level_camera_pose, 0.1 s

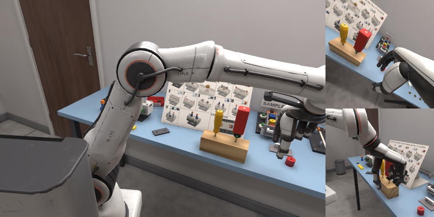R 402 413 545, -4 100 -1, 44 2 90, 64, tips 21 25 177, 34 110 178, 9 109 178, -14 57 94, -30 55 85. Base. Camera 1391, 1 46 89, 100 -2 0
R601603386496600499544502590064t500500500i500500500m500500500r500500500l500500500 B500500500

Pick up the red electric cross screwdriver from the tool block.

R604601393497600499544502590064t500499499i500499500l500500501
